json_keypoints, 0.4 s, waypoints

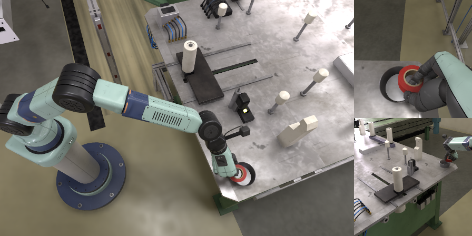R 789 181 905, 41 36 -84, 47 -87 -15, 2, tips 15 34 124, 16 57 125, 6 45 63, -10 42 56, -22 42 51. Camera 660 -121 1739, -16 42 -90, 91 42 4
{"arm": {"points": [740.9, 137.6, 1005.7, 784.5, 190.8, 906.8, 794.5, 171.9, 903.5], "thumb": [15.2, 34.3, 124.1], "index": [15.9, 56.8, 125.4], "middle": [6.5, 45.1, 62.9], "ring": [-10.0, 42.1, 56.1], "little": [-21.9, 41.7, 50.6]}}

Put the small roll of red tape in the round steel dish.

{"arm": {"points": [765.9, 152.9, 996.8, 810.0, 205.3, 897.7, 819.3, 187.9, 894.6], "thumb": [16.2, 47.9, 119.5], "index": [18.0, 42.8, 120.1], "middle": [6.5, 45.1, 62.8], "ring": [-10.5, 41.6, 56.8], "little": [-21.3, 41.3, 50.9]}}
